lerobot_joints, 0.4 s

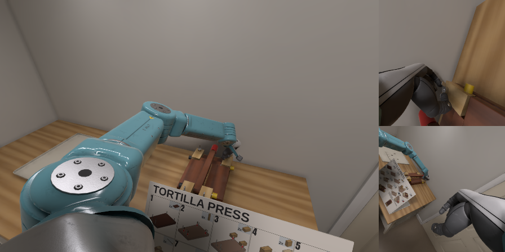R joints 111 33 -38 78 100 -115 -1, 419 -200 584, 0 0 -100, 50 87 0, 17, tips 15 24 124, 15 69 125, 7 44 74. L joints 75 59 -97 67 49 -43 44, 558 542 63, -8 27 -96, -96 -27 1, 10, tips 17 -29 106, 17 -65 108, 7 -43 74. Torso joints 392. Base. Head 60 31. Camera 87 78 612, 43 74 -52, 87 -50 0
{"right_j1.pos": 111.0, "right_j2.pos": 33.0, "right_j3.pos": -37.9, "right_j4.pos": 78.4, "right_j5.pos": 100.1, "right_j6.pos": -115.2, "right_j7.pos": -1.1, "right_grip.pos": 18, "right_thumb_x.pos": 15.1, "right_thumb_y.pos": 24.4, "right_thumb_z.pos": 124.1, "right_index_x.pos": 15.0, "right_index_y.pos": 69.3, "right_index_z.pos": 125.2, "right_middle_x.pos": 6.6, "right_middle_y.pos": 43.6, "right_middle_z.pos": 73.8, "left_j1.pos": 75.5, "left_j2.pos": 58.8, "left_j3.pos": -97.1, "left_j4.pos": 66.7, "left_j5.pos": 48.6, "left_j6.pos": -42.8, "left_j7.pos": 43.8, "left_grip.pos": 10, "left_thumb_x.pos": 17.2, "left_thumb_y.pos": -29.1, "left_thumb_z.pos": 106.3, "left_index_x.pos": 17.5, "left_index_y.pos": -64.9, "left_index_z.pos": 108.1, "left_middle_x.pos": 6.6, "left_middle_y.pos": -43.1, "left_middle_z.pos": 73.9, "t1.pos": 392.3, "forward.pos": 0.0, "left.pos": 0.0, "turn_left.pos": 0.0, "pan.pos": 60.1, "tilt.pos": 31.2}

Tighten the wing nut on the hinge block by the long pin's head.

{"right_j1.pos": 111.0, "right_j2.pos": 33.0, "right_j3.pos": -37.9, "right_j4.pos": 78.4, "right_j5.pos": 100.1, "right_j6.pos": -115.2, "right_j7.pos": -1.1, "right_grip.pos": 18, "right_thumb_x.pos": 15.2, "right_thumb_y.pos": 24.3, "right_thumb_z.pos": 124.1, "right_index_x.pos": 15.1, "right_index_y.pos": 69.7, "right_index_z.pos": 125.5, "right_middle_x.pos": 6.6, "right_middle_y.pos": 43.6, "right_middle_z.pos": 73.9, "left_j1.pos": 73.0, "left_j2.pos": 61.4, "left_j3.pos": -94.0, "left_j4.pos": 60.9, "left_j5.pos": 75.6, "left_j6.pos": -29.9, "left_j7.pos": 13.6, "left_grip.pos": 10, "left_thumb_x.pos": 17.2, "left_thumb_y.pos": -29.3, "left_thumb_z.pos": 106.3, "left_index_x.pos": 17.4, "left_index_y.pos": -65.0, "left_index_z.pos": 108.1, "left_middle_x.pos": 6.5, "left_middle_y.pos": -44.0, "left_middle_z.pos": 73.8, "t1.pos": 392.3, "forward.pos": 0.0, "left.pos": 0.0, "turn_left.pos": 0.0, "pan.pos": 60.0, "tilt.pos": 31.2}
